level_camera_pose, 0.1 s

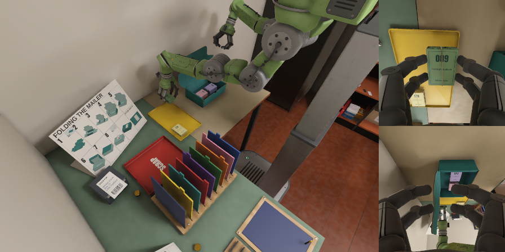R 204 669 1261, -34 86 -37, 73 0 -68, 28, tips 19 -22 130, 18 22 131, -18 22 130, -18 -22 131. L -124 800 921, -1 100 1, 70 0 71, 47, tips 19 32 146, 18 -31 146, -18 -31 146, -18 31 146. Base. Camera 1680, 0 76 65, 100 0 0
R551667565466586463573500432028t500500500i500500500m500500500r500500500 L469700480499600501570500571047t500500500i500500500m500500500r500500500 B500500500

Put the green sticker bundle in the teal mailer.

R551667565466586463573500431028t500500501 L469699480500600500570500571032t500487497i500519495m500519495r500480495
